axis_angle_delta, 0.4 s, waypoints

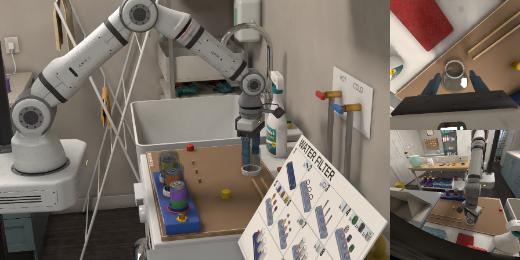R 671 42 70, 0 0 -100, -47 -88 0, 69. Base. Camera 450 -1549 708, 3 94 -33, 100 -5 -3

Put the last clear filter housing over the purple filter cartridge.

position: 0.0 0.0 0.1; gripper: 1.8
base: 0.0 0.0 0.0
